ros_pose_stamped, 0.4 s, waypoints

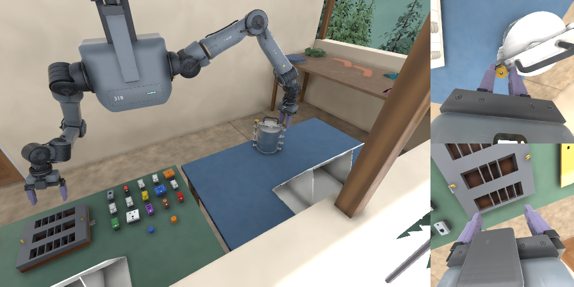R 249 -427 150, 17 -18 -97, -1 -98 18, 94. L 162 746 190, 0 0 -100, -96 -29 0, 31. Base. Camera 1008 37 835, -76 26 -60, 34 94 -3
right_pose: {position: {x: 0.2488, y: -0.4268, z: 0.1495}, orientation: {x: 0.992, y: 0.001, z: 0.086, w: 0.089}}
right_gripper: {position: 0.0940}
left_pose: {position: {x: 0.1622, y: 0.7462, z: 0.1904}, orientation: {x: 0.804, y: -0.595, z: 0.000, w: 0.001}}
left_gripper: {position: 0.0305}
base: {forward: 0.0000, left: 0.0000, turn_left: 0.000}

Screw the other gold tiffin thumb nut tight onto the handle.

right_pose: {position: {x: 0.2492, y: -0.4269, z: 0.1496}, orientation: {x: 0.992, y: 0.001, z: 0.086, w: 0.089}}
left_pose: {position: {x: 0.1625, y: 0.7468, z: 0.1914}, orientation: {x: 0.973, y: -0.230, z: 0.001, w: 0.001}}
base: {forward: 0.0003, left: 0.0004, turn_left: 0.000}
